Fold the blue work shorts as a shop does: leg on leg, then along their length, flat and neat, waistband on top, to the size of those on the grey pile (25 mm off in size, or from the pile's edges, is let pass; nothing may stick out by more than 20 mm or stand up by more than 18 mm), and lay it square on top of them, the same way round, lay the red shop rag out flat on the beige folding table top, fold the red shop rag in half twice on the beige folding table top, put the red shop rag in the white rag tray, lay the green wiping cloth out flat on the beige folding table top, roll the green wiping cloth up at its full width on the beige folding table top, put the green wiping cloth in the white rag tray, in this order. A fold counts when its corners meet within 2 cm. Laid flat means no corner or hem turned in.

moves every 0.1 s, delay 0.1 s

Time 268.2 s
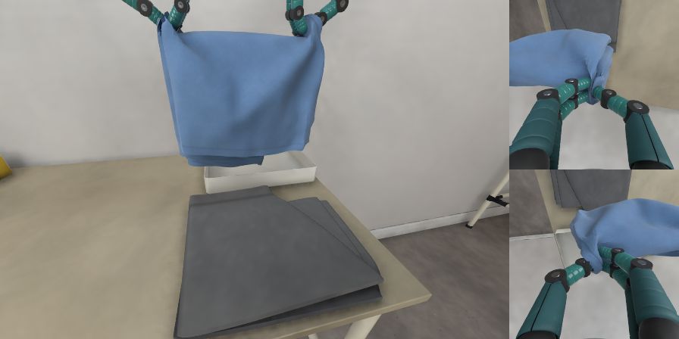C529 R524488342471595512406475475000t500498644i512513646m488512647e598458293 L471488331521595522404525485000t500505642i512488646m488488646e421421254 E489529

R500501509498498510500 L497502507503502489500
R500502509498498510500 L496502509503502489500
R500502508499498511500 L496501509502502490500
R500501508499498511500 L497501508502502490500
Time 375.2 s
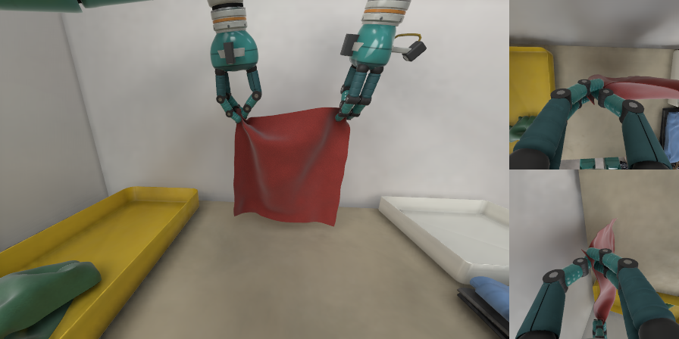C517 R548504354493593535489535407000t500494645i512497645m488505648e596460273 L493504359509594533599494488000t500503644i512505643m488492648e433473295 E506517

R500519492500500499500 L499519492500497499500
R500522485499500499500e510505495 L499522486499497500500
R499523483 L498523483498497500500
R498522482499500500500 L497522482498498499500
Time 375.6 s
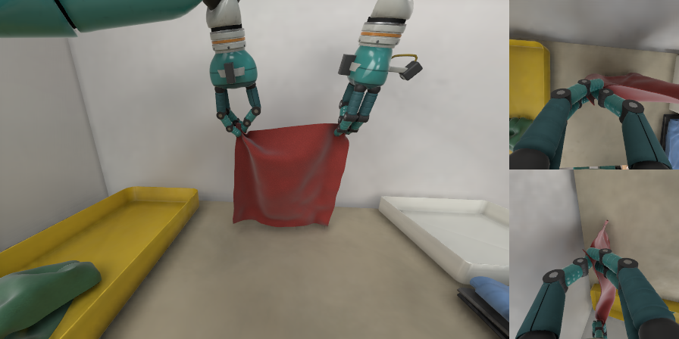C517 R548512351494593535490534407000t500494645i512497645m488505648e598463273 L493512357509593535600493493000t500503644i512505643m488492648e429479294 E506517

R498521482 L497521482
R498519482499500500500 L498518482499499500500
R499518481 L498517481499498500500e489509497
R498518480 L498518480
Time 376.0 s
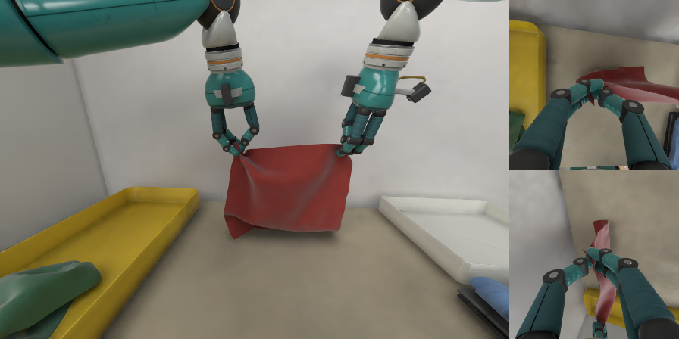C517 R548521344494594534490534406000t500494645i512497645m488505648e603467270 L492521349509594533600492496000t500503644i512505643m488492648e424486293 E506517

R498518480 L498518480499499499500
R499518479 L497517480
R499517479 L498517480500499500500
R499517479 L498518479500498500500
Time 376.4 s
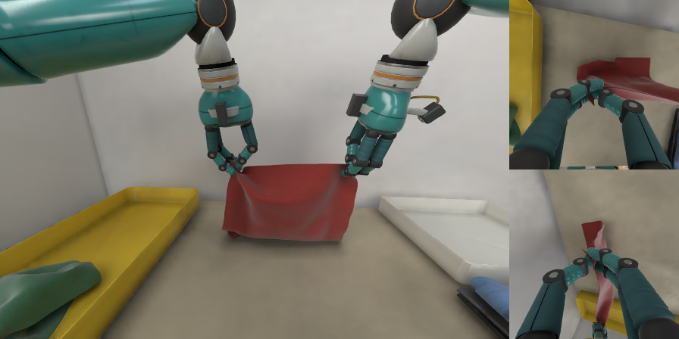C517 R547529335494594534490533406000t500494645i512497645m488505648e608470267 L491529340509594533600491498000t500503644i512505643m488492648e419491291 E506517

R497517479 L497518479
R497517480e506503495 L497518480499499500500
R498517480 L498518481499499499500e494517493
R498518480 L499518481
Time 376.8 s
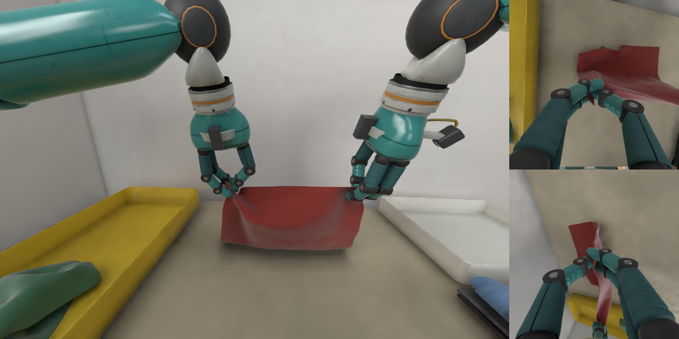C517 R546537325494594534490533406000t500494645i512497645m488505648e611472264 L490537331509594533600491500000t500503644i512505643m488492648e415497288 E506517

R498520479 L499519481500499500500
R498518480 L499518482500498500500
R498519481 L498518482
R498519481 L498518481e496522490
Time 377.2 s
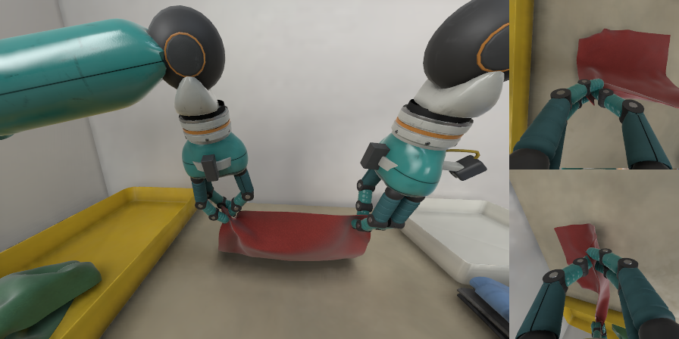C517 R545545316494594534490533406000t500494645i512497645m488505648e614476262 L489545322509594533599490502000t500503644i512505643m488492648e413504285 E506517

R499519480 L498518480499499500500e499530486
R499518481 L498519480499498499500e500532484
R499518481 L498519481e500530483
R498519481 L498519481500499500500e501528482
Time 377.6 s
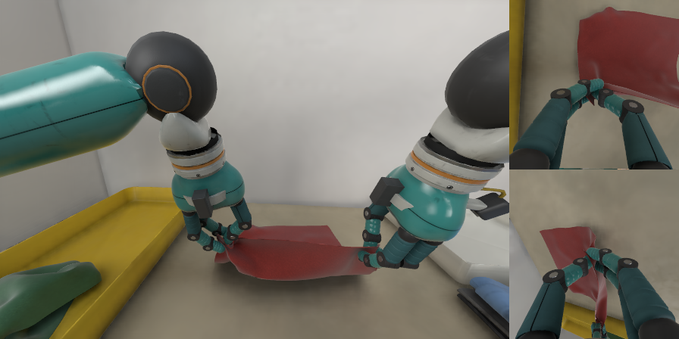C517 R545553308494594534489533406000t500494645i512497645m488505648e615480261 L488553314509594533599489503000t500503644i512505643m488492648e412515279 E506517

R498518482 L499518481e501526482
R498519481 L499518481500498500500e501525481
R498520481 L498520480500497499500e501526479
R498518482 L498518481500497499500e500525478
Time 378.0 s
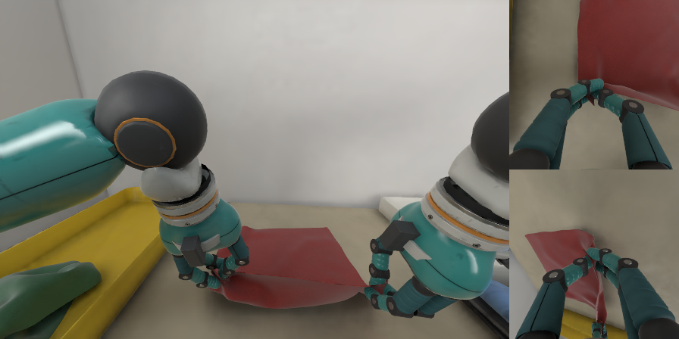C517 R544562299494594534490533406000t500494645i512497645m488505648e616486259 L488561305509594532599489505000t500503644i512505643m488492648e412527271 E506517

R499518481 L498518481500497499500e500523477
R498515480 L498515481500497499500e501521477
R497512480 L498512480500496499500e502521476
R498509482 L498509482500496499500e503519477
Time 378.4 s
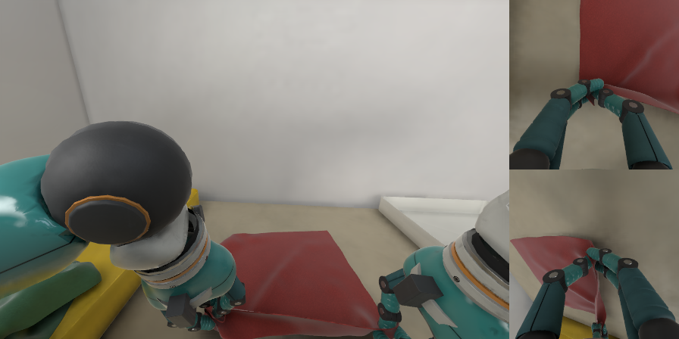C517 R543569291494594534490533406000t500494645i512497645m488505648e616492257 L487569297509594533599487510000t500503644i512505643m488492648e412538261 E506517

R498505486 L499506485500497499500
R499503491 L499503490e502509488
L499501496499499500500
R500500499
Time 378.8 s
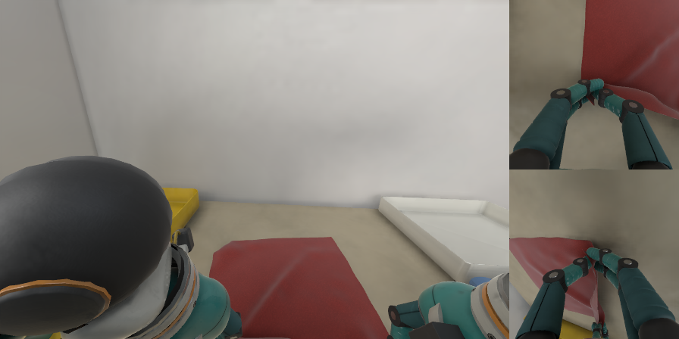C517 R542572285494594534490533406000t500494645i512497645m488505648e617495256 L486572290509594534598485514000t500503644i512505643m488492648e413544253 E506517

hold
hold
hold
E498511
E493535
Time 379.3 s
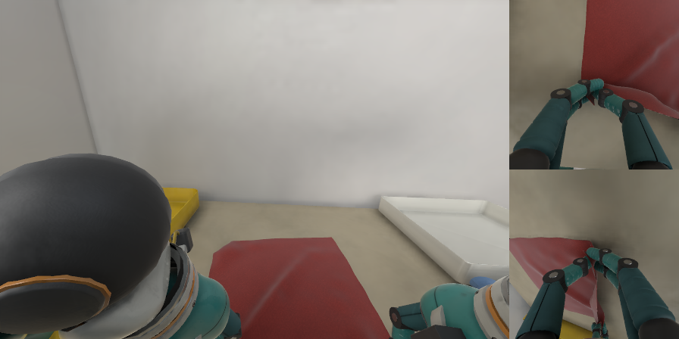C517 R542572284494594534490533406000t500494645i512497645m488505648e617495256 L486571290509594533598486515000t500503644i512505643m488492648e414544253 E506517

E488567
E483592
E482600
E484588
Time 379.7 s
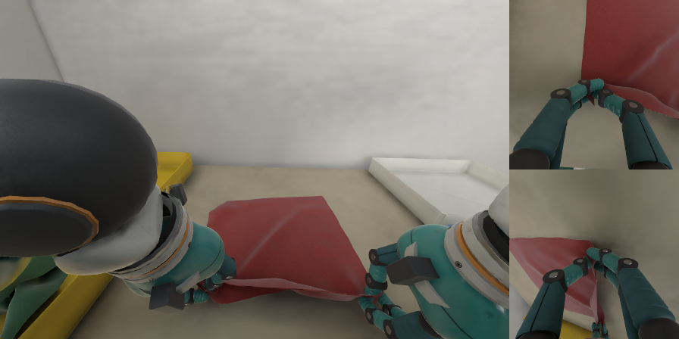C528 R540565283493594534492533406000t500494645i512497645m488505648e615488257 L484565287508594533597486518000t500503644i512505643m488492648e412537248 E503531

E490558
hold
hold
hold
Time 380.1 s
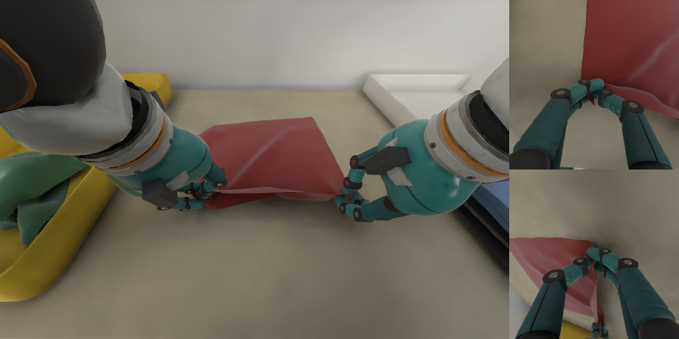C547 R535558287491594533497533406000t500494645i512497645m488505648e612481265 L479557288506594533596486523000t500503644i512505643m488492648e410530245 E500548

hold
hold
hold
R500496502499500500500 L501496501500503499500
R501491504 L501492502500506499500e499500499
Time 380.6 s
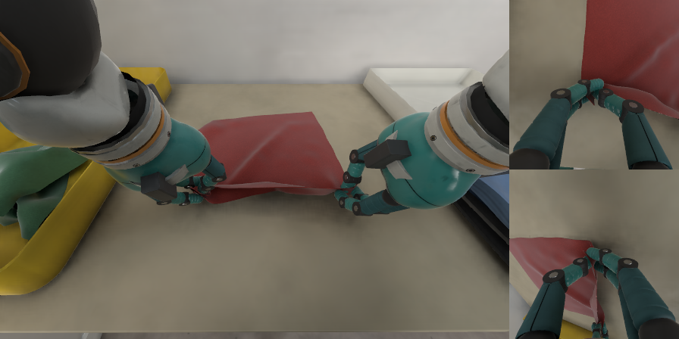C549 R535557287491594533498533406000t500494645i512497645m488505648e611480266 L479556288506594533596485523000t500503644i512505643m488492648e410529245 E500549

R500486507499500499500 L499486504500509498500
R500482507498500499500 L499482506499512498500
R500478507497500499500 L499478507499514498500
R500475507497499499500 L500476507499515497500
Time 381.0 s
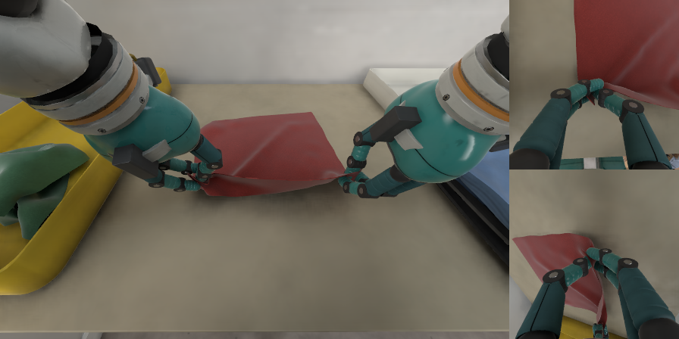C549 R535550290492595531498531405000t500494645i512497645m488505648e611475267 L479550290514594531598483508000t500503644i512505643m488492648e408527247 E500549

R500473507497500499500 L500474506499515497500
R501472505497500499500 L500473504499514497500
R501472503497500500500 L500472503499512497500
R500470502498500500500 L500471503499510498500e496483517
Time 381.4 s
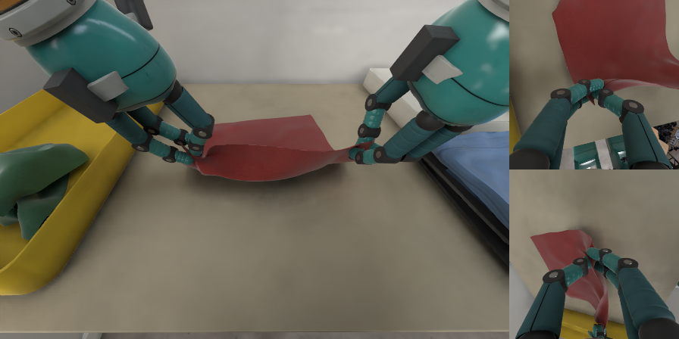C549 R536538293493596526499526404000t500494645i512497645m488505648e612466268 L479538292525593526597478486000t500503644i512505643m488492648e405522252 E500549

R500468501 L500469501500506499500e493475523
R500467501 L500467500e491467526
R500466500 L501465500e491462526
R500464500 L501463500e491457525
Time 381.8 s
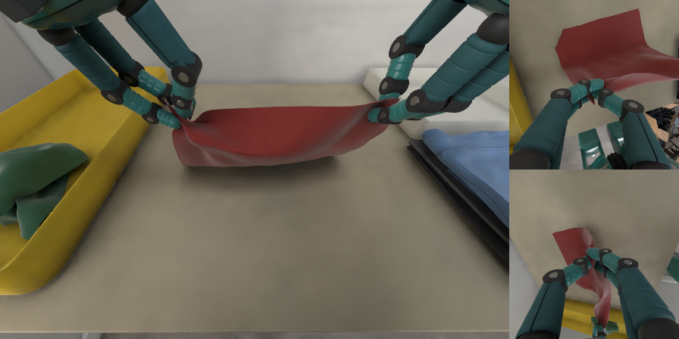C549 R536523293493596525498525403000t500494645i512497645m488505648e613457268 L479523292528593524595477479000t500503644i512505643m488492648e402511262 E500549

R500464500 L500464499499500500500e491455523
R500464500 L500464499e492454520
R500464499 L501463499e493453516
R500466497 L500464498e495459512
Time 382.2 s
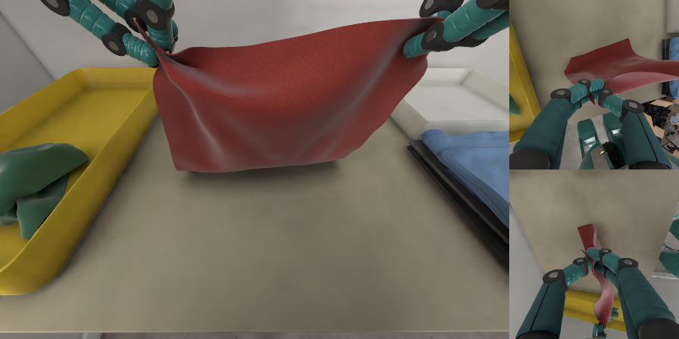C549 R536507293493596525498525403000t500494645i512497645m488505648e613447265 L479507292527593524595477479000t500503644i512505643m488492648e398492272 E500549

R500469495 L499469495e495463508
R501472493 L500473493e495467506
R501476493 L500477493e496471503
R500483494 L500483494e496475501
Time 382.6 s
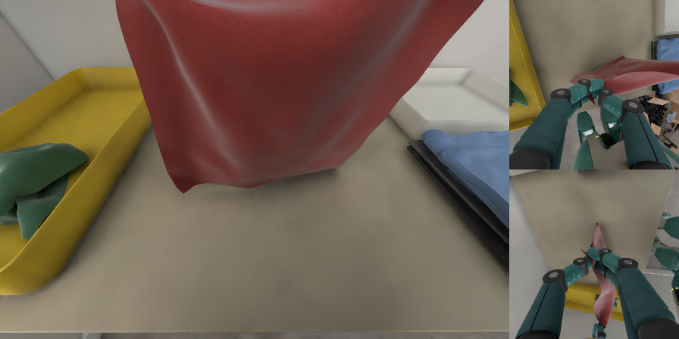C549 R536494290493596526498525403000t500494645i512497645m488505648e613440263 L479494290528593524595477480000t500503644i512505643m488492648e396474276 E500549

R499491496 L500491497
hold
hold
hold
